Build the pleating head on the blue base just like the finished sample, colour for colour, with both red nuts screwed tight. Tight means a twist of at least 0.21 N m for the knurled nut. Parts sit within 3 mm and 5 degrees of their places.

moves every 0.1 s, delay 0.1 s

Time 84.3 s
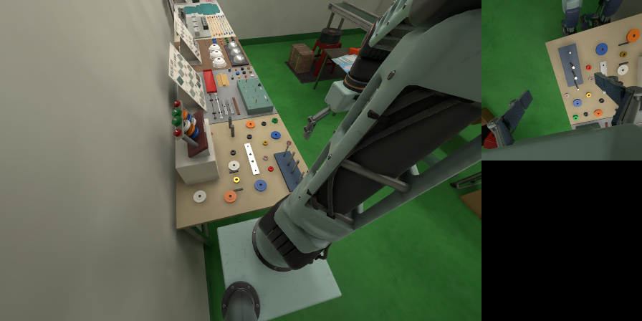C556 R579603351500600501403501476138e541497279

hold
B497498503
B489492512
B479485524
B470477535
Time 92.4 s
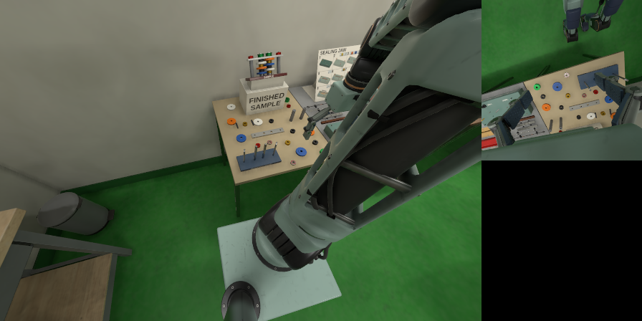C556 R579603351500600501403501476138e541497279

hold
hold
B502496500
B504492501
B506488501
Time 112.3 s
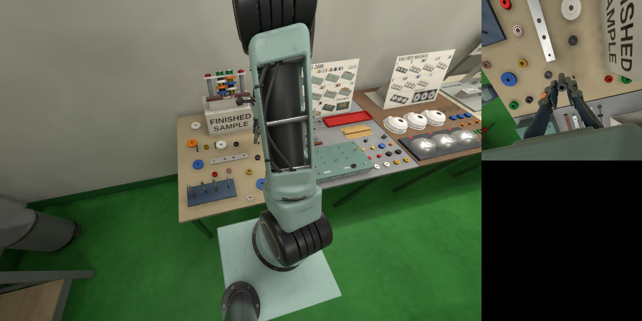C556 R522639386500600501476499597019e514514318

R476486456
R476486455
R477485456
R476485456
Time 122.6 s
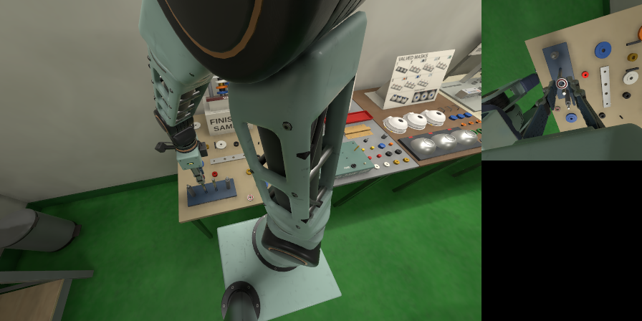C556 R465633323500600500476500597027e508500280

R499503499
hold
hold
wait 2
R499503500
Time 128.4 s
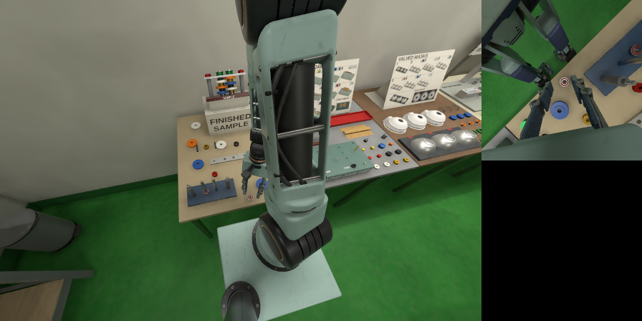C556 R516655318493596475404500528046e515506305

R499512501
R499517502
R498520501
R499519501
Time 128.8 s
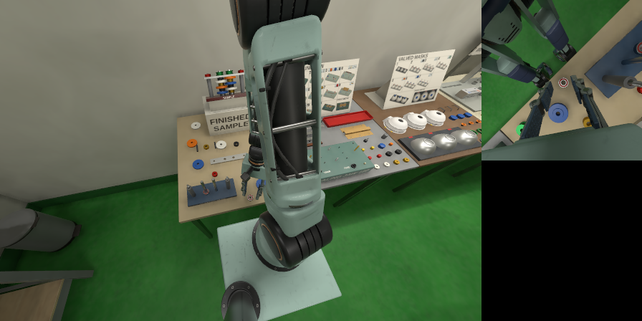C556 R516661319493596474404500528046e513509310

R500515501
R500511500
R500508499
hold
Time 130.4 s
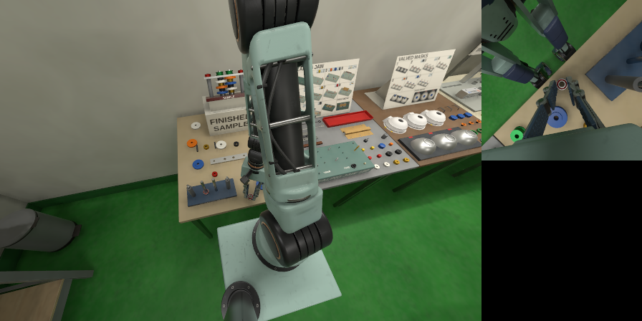C556 R515664319493597475404500528025e513513316

R486470502500512500500
R485472503500516500500
R485475503500518500500
R484476503499519500500
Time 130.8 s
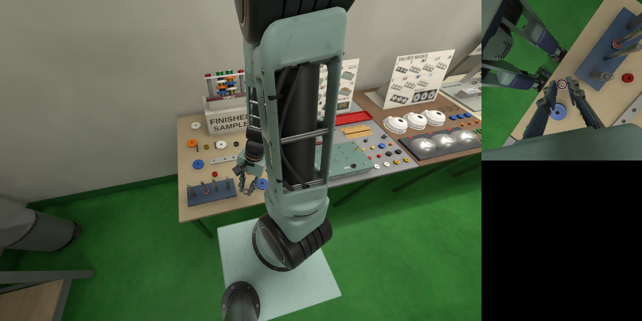C556 R509651320488597478412500547025e515504301

R483476503499519500500
R482477503500519500500
R481478504500519500500
R480479504500519500500
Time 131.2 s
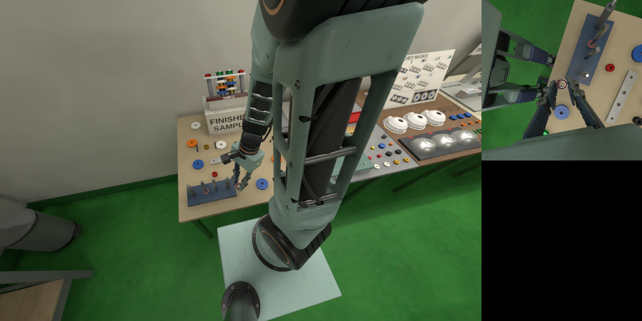C556 R503642321483597481426500568025e520499288

R479482504500518500500
R477485504500518500500
R475489505500519500500
R473493506500519501500
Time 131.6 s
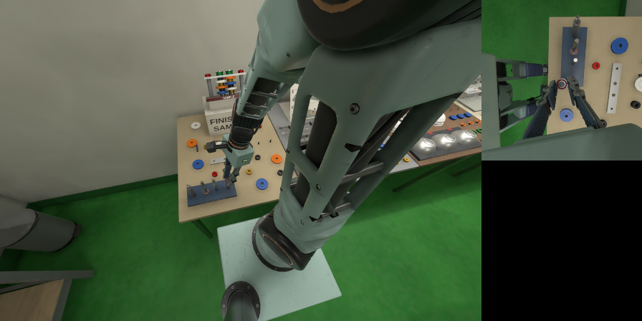C556 R492633323478597488452500588025e525497280

R471497506500517501500
R470501506500514500500
R474504505500510500500
R485507502
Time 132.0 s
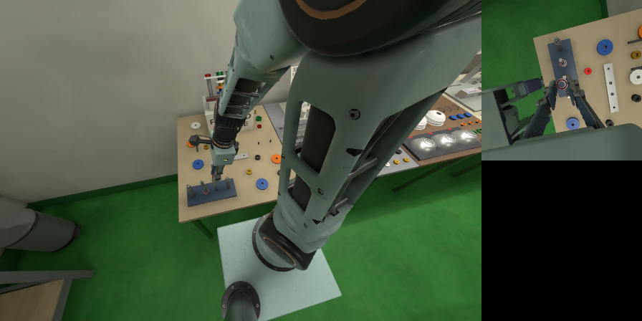C556 R479632325476597493474500597025e523497279

R495507501
hold
R500501500
hold
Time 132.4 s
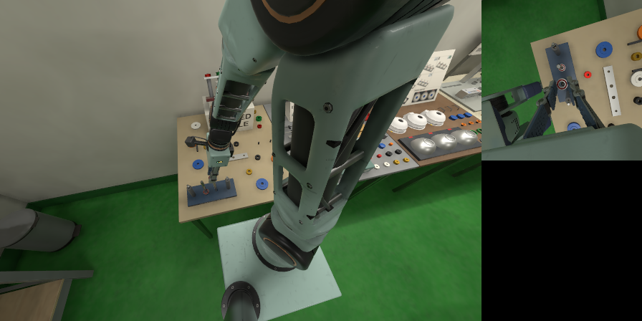C556 R476635325475597494476500597025e519498282

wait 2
R501503501
R501506502
R501507501
R501507500
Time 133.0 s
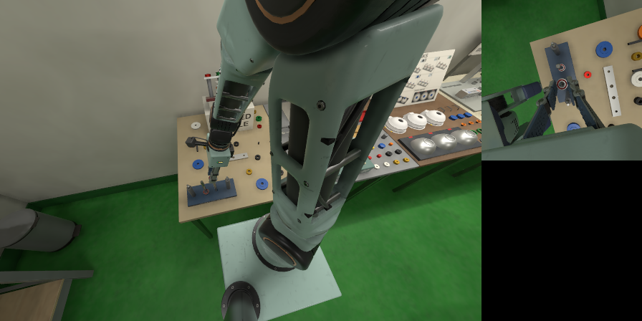C556 R476636326475597494476500597025e518498283

R500510500
R499516500
R499525500
R499532500
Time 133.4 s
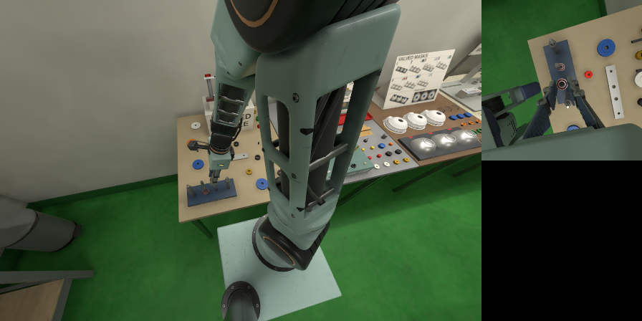C556 R476640326475597493476500597025e514500287

R499536500e477516532
R499534500e482517532
R499529500e489516530
R499523500e494514526
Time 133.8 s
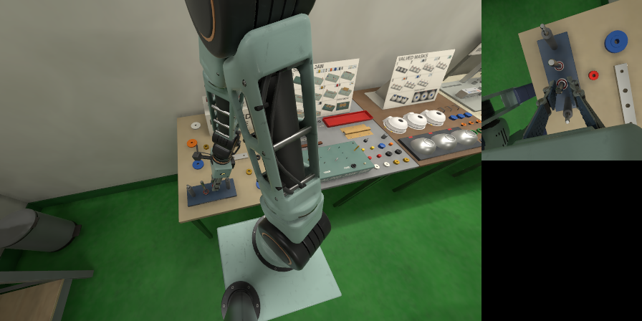C556 R477656326475597493476501597025e505507300

R499516499e498510519
R499511499e500507513
Re501504507
R499501500
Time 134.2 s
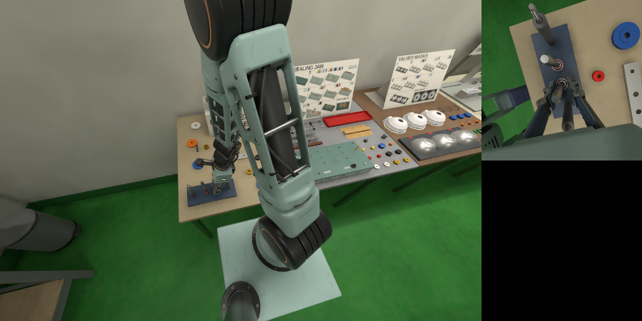C556 R477664326475597494476500597025e503512309

hold
hold
R499500500500500500523
hold
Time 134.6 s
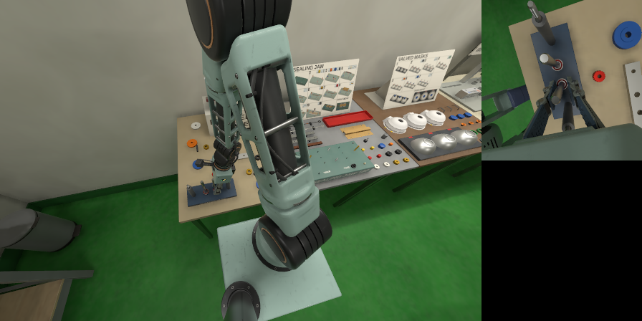C556 R476665326475597494476500597025e503512310

hold
hold
hold
hold
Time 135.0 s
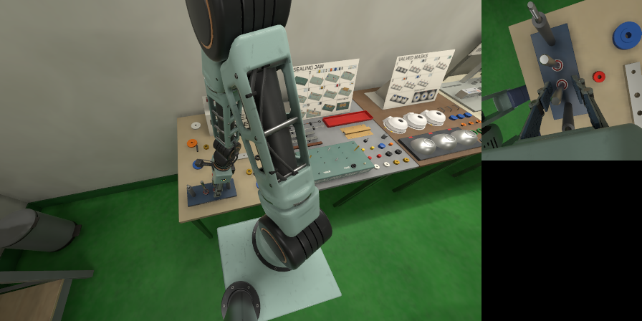C556 R476665326475597494476500597048e503512310

R500495500
R500488500
R500478500
R500467500
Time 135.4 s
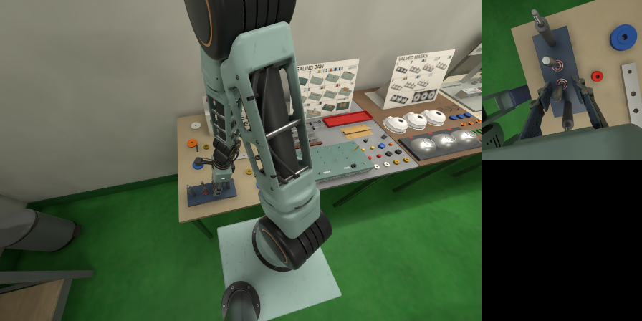C556 R476661326475597494476500597048e504510307

R503459502
R508455505
R516458510500500499500
R525469516500500496500
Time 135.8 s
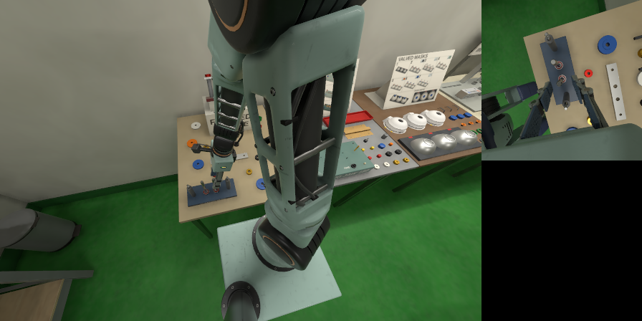C556 R479642328475597494476499597048e512501290

R532481522501500494500
R538493526501500492500
R541505527501500491500
R540517526502500491500
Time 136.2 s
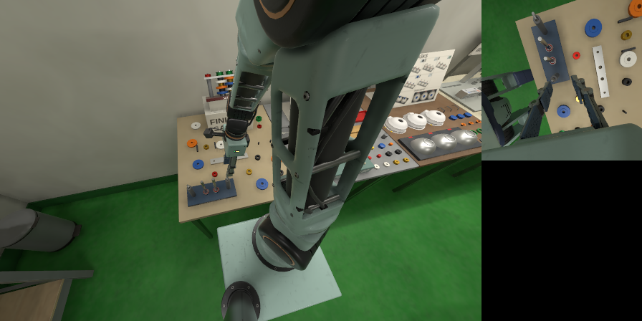C556 R494635337484599496476500597048e519499285

R538525525503500491500
R534530522502500491500
R528529519502500492500
R522526515502500495500
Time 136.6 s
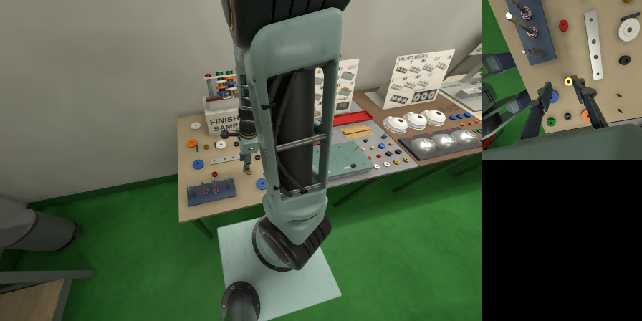C556 R509646348496600498476501597048e512503297

R515520509501500497500
R508515505
R503509502
R501504500501500500500
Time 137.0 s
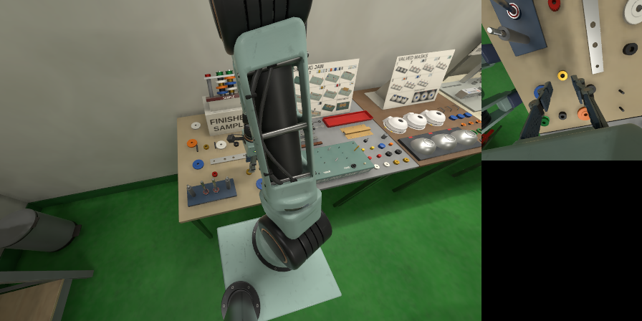C556 R515655351500600499476501597048e508509307

hold
hold
hold
R500493500
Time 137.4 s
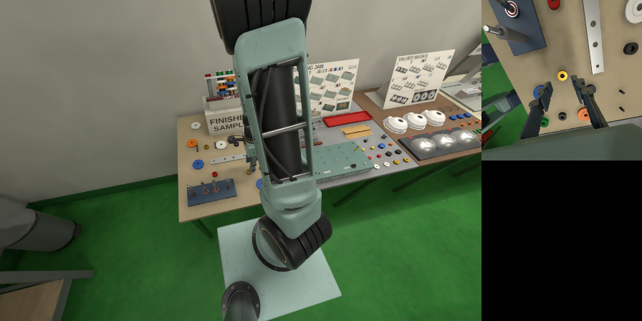C556 R515655351500600500476500597048e508509308

R500486500
R500479500
R500473500
R500473500
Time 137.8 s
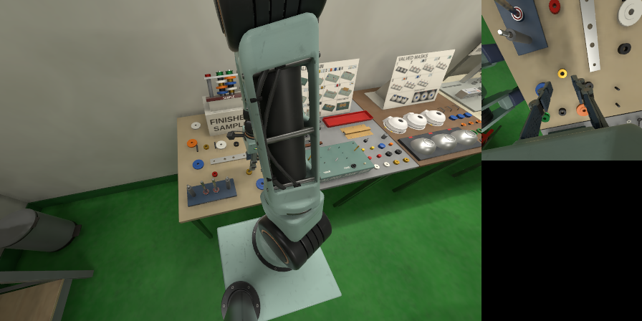C556 R515648351500600500476500597048e510506303

R500477500
R500483500
R500489500
R500495501
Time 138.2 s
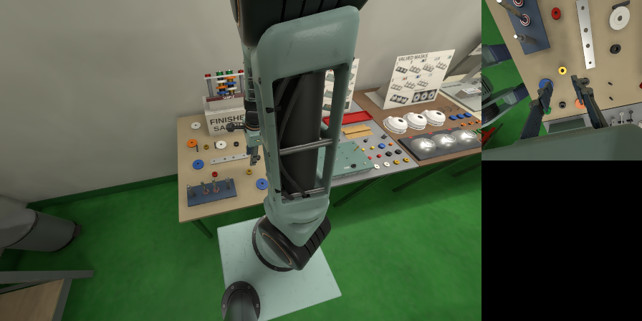C556 R515638351500600500476500597048e514502294

hold
hold
hold
R500506500
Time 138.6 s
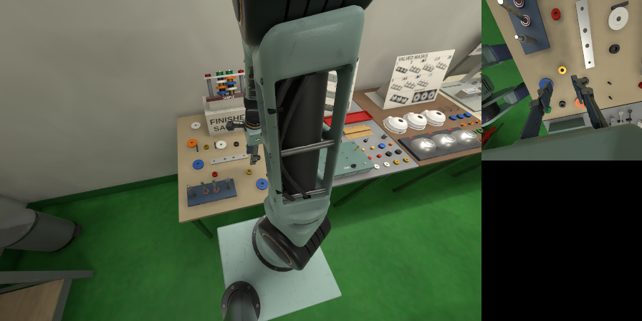C556 R515638351500600500476500597048e514502293

R499514500
R498523500
R498528501
R499528501
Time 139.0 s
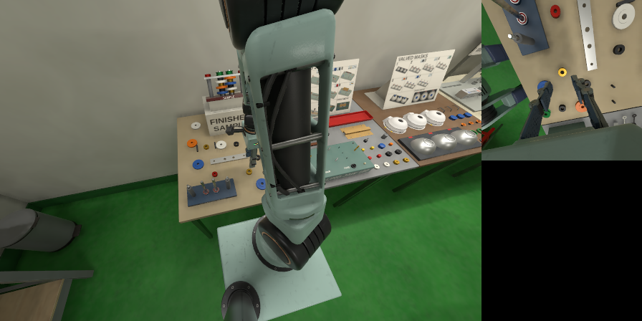C556 R515645352500600500476500597048e511504298

R499524500
R499518500
R500511500
R500505500
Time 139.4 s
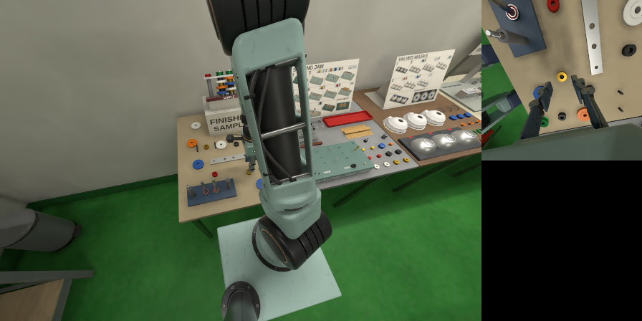C556 R514655352500600500476500597048e508509307

hold
R500500500
hold
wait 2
R500494500
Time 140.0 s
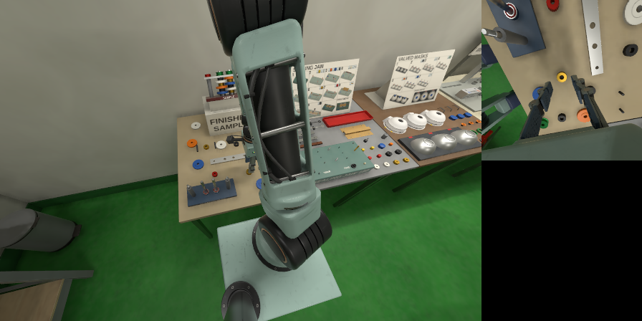C556 R514656352500600500476500597048e508510309

R500486500
R500478500
R500473500
R500473500
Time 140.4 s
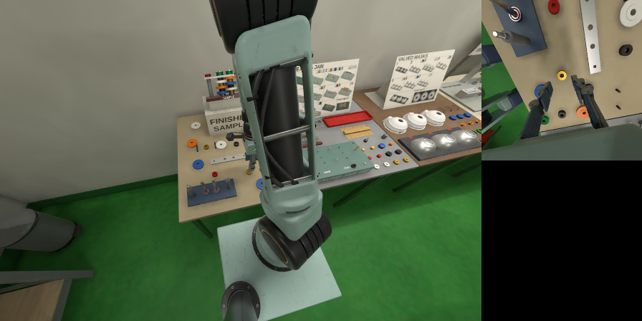C556 R514650352500600500476500597048e509507304

R500477500
R500483500
R500489500
R500495501
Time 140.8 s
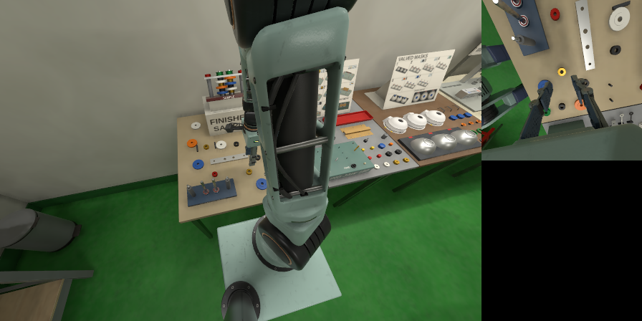C556 R514640352500600500476500597048e513502295

R500498501
hold
hold
R500507500
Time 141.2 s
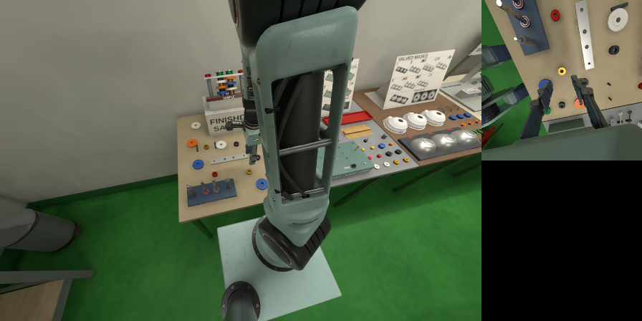C556 R514638352500600500476500597048e513502294

R500514500
R500522500
R500527500
R501528500
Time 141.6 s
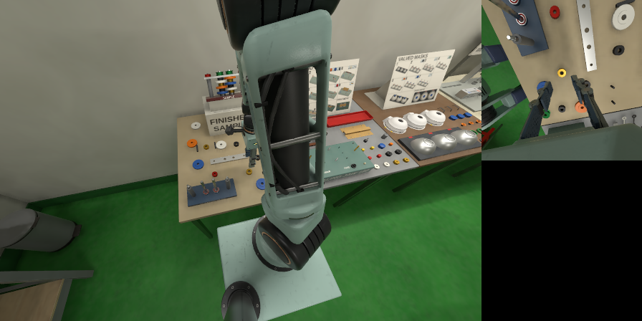C556 R514646352500600500476500597048e511504299

R500524500
R500516500
R500510499
R500505499
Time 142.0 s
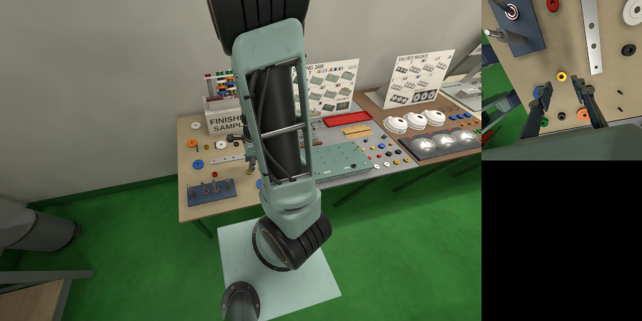C556 R514655352500600500476500597048e508509307

R500502500
hold
hold
R500493500
R500486500
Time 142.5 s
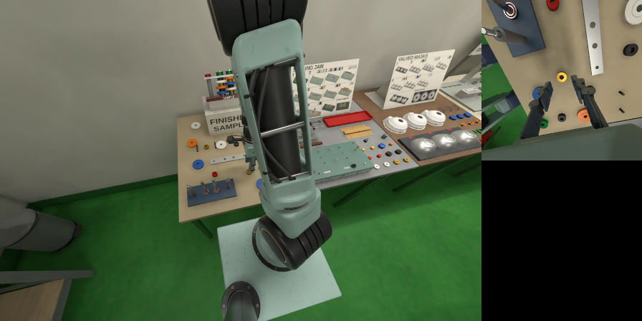C556 R514656352500600500476500597048e508510309

R500478500
R500473500
R500473500
R500477500
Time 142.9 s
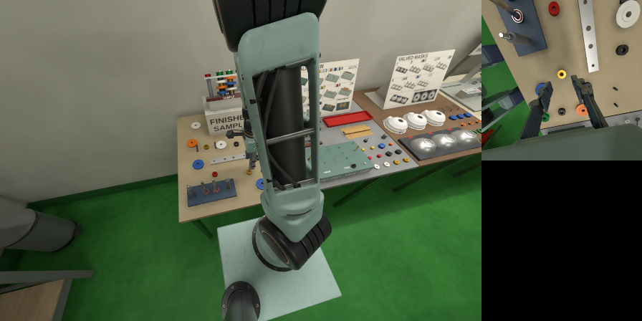C556 R514647352500600500476500597048e510505301

R500483501
R500489500
R500495500
hold
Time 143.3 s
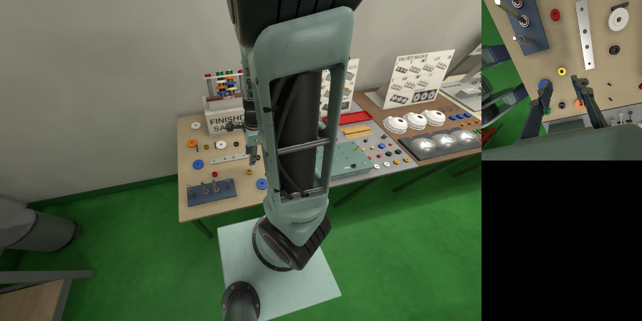C556 R514639352500600500476500597048e513502294

hold
R500506500
R500513500
R500522500
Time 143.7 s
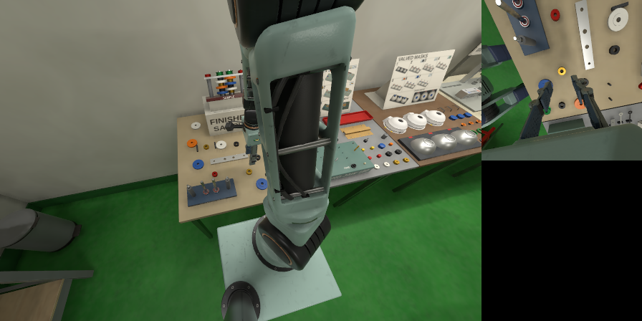C556 R514639352500600500476500597048e513502295

R500528500
R501528500
R501523500
R500516499
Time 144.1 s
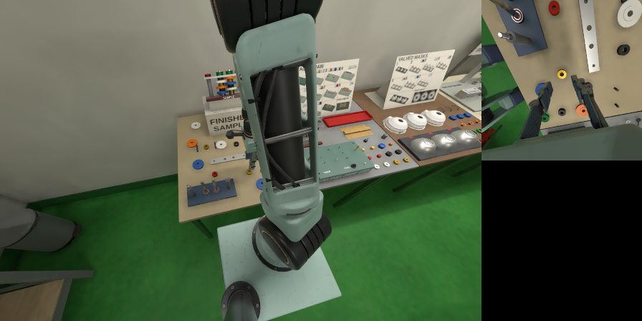C556 R515650352500600499476501597048e509507304

R500511499
R500505500
R500502500
hold
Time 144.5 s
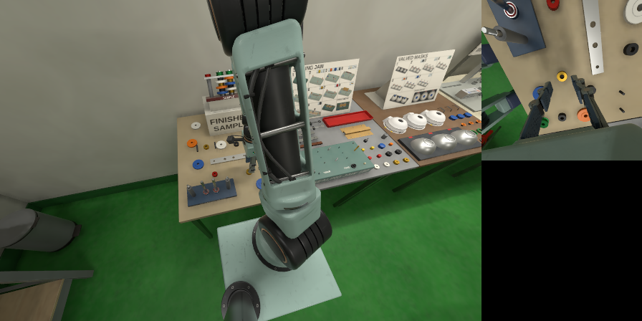C556 R515656352500600500476500597048e508510308

hold
hold
R500505500
R499512500
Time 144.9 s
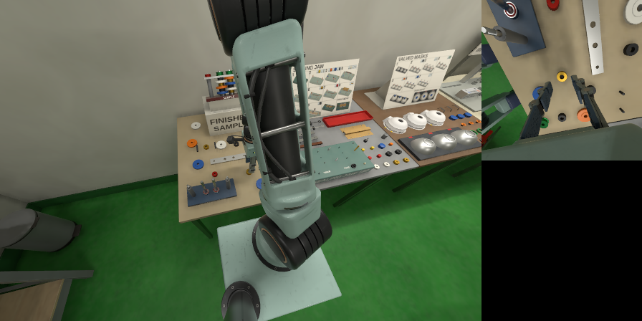C556 R515656352500600500476500597048e508510309

R499518500
R499520500
R500519500
R500516500
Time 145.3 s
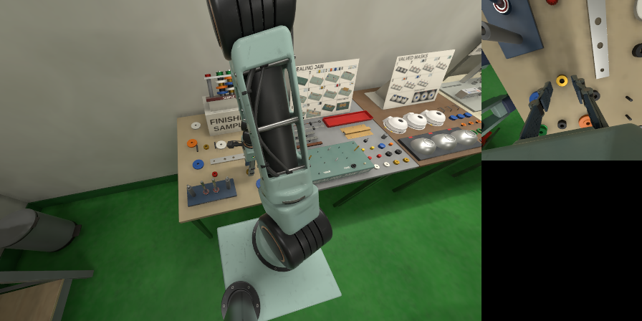C556 R514664352500600500476500597048e507514315

R500511500
R500507500
R500504500
hold
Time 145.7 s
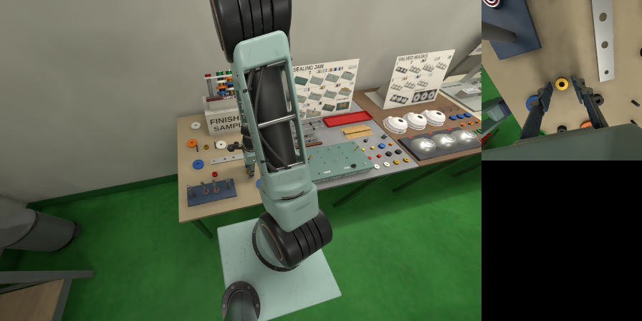C556 R514669352500600500476500597048e507517320

hold
hold
R500500500500500500470
hold
hold
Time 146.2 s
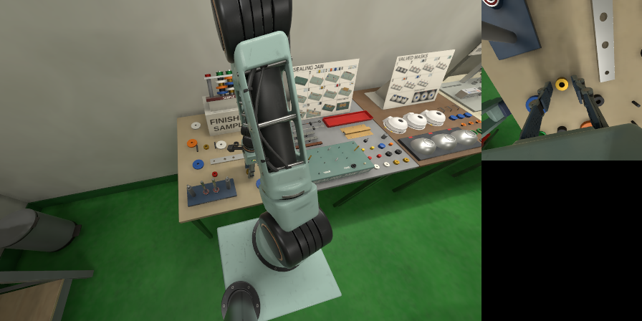C556 R514669352500600500476500597048e507517320

hold
hold
hold
R500495500
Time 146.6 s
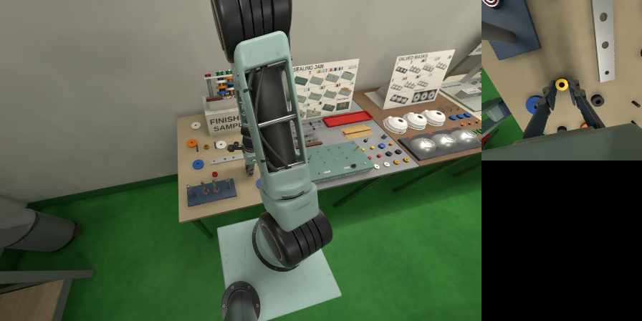C556 R514669352500600500476500597027e507517320

R500488500
R496479497
R490470493
R483463489
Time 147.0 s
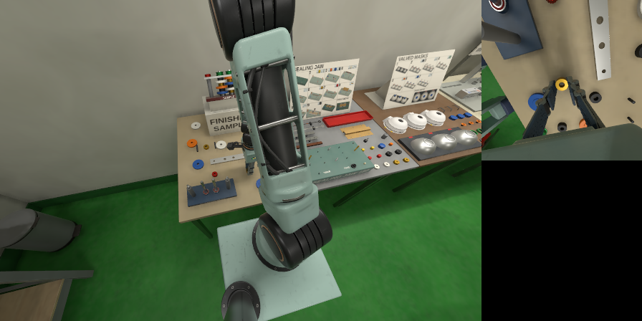C556 R514664351500600500476500597027e507514315

R478461486
R475460483
R473462481
R470465480
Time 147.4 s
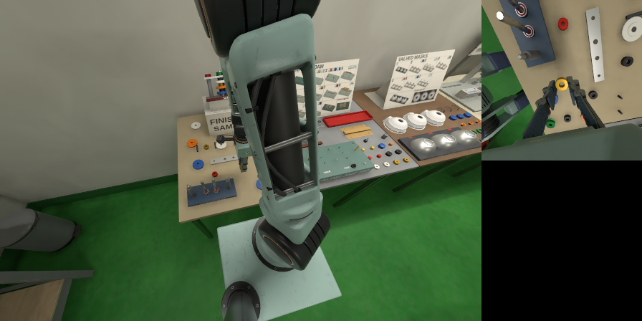C556 R505647345500600500476499597027e507504295

R466471478
R463480477
R462489475
R465496477
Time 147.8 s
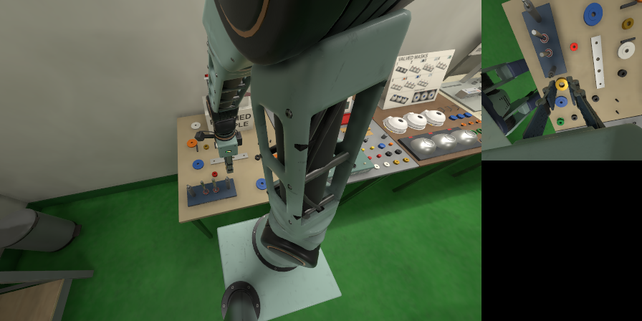C556 R490634335500600500476500597027e514499281

R471501481500500500500
R480505487
R488507492
R495506497
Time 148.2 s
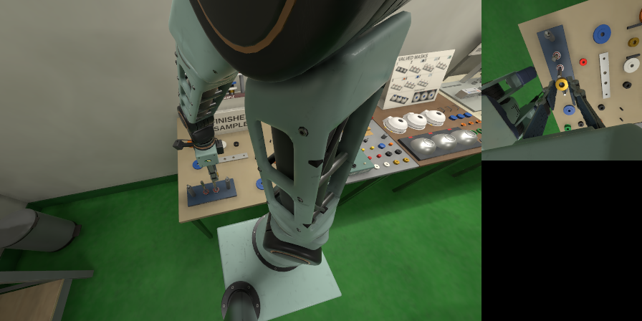C556 R477634326501600500476500597027e512499278

R499503499
hold
hold
hold
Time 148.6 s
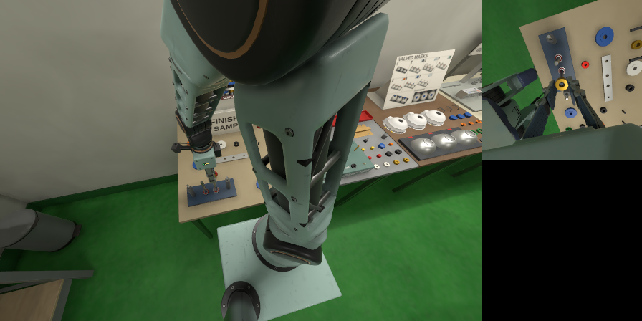C556 R476635325500600500476500597027e510499278

hold
R500503500
R500506500
R499507500e491503500
R499507500e491503500
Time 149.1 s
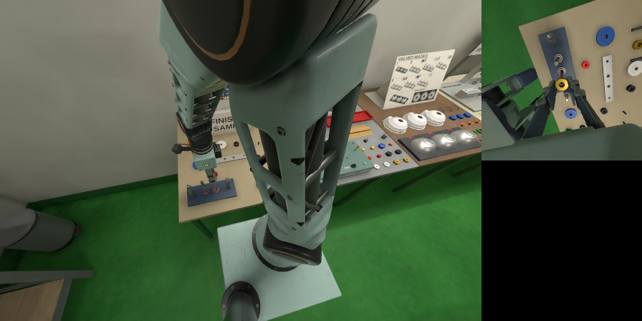C556 R476637325500600500476500597027e509500279

R500510500e490503503
R501515500
R500523500
R500530499
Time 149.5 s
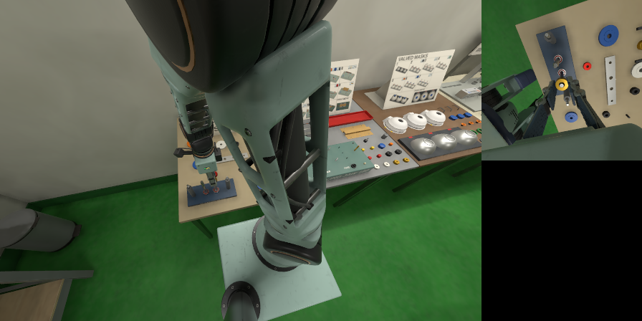C556 R475643325500600500476500597027e503502280

R500532499
R500530500
R501526500
R500520500
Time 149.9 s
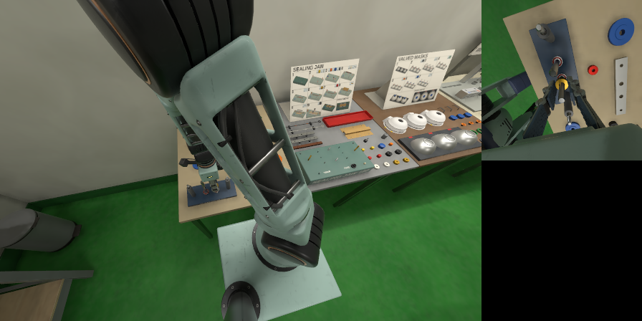C556 R475657325501600500476500597027e492508288

R500514500
R500509500
R500504500
R500501499
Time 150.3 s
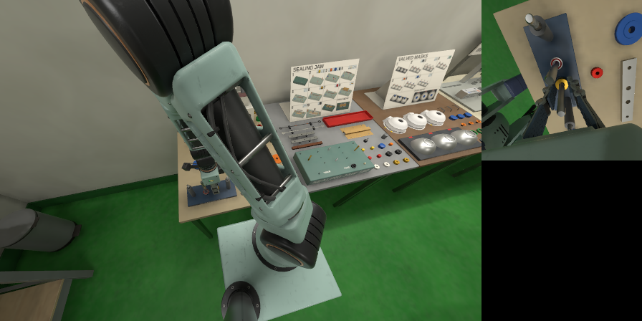C556 R476663325500600500476500597027e489512294

hold
hold
R500500500500500500540
R500500500500500500540
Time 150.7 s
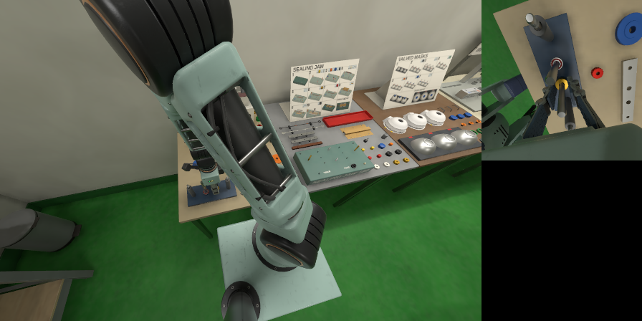C556 R475663325500600500476500597027e488512294

R500500500500500500540
R500500500500500500537
hold
hold
